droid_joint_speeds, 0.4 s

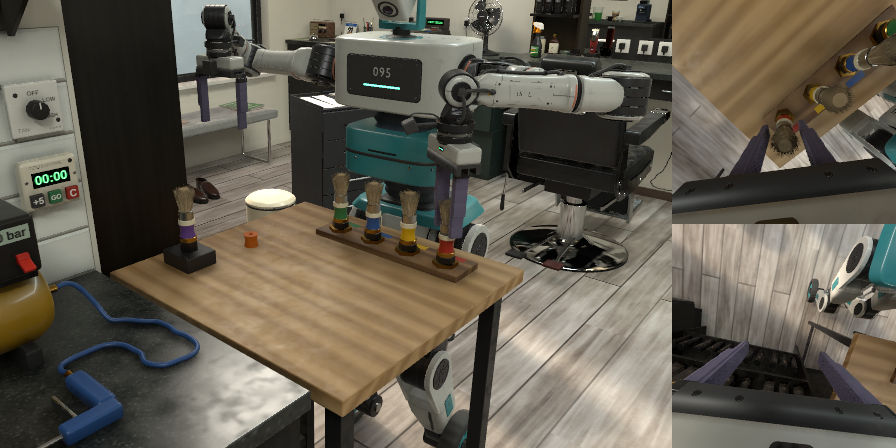R joints 115 100 -85 129 -73 116 -147, 256 -422 180, 0 0 -100, 0 100 0, 128. L joints 103 71 -96 123 97 -92 -165, 366 302 96, 0 0 -100, -60 -80 0, 54. Torso joints 351. Base. Camera 1379 803 542, -74 -56 -37, -61 80 0

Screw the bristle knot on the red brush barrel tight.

[0.00, 0.00, 0.00, 0.00, 0.00, 0.00, 0.00, 0.00, -0.02, 0.00, 0.05, -0.01, 0.01, -0.03, 1.06, 0.58, 0.000, 0.000, 0.000, 0.000]
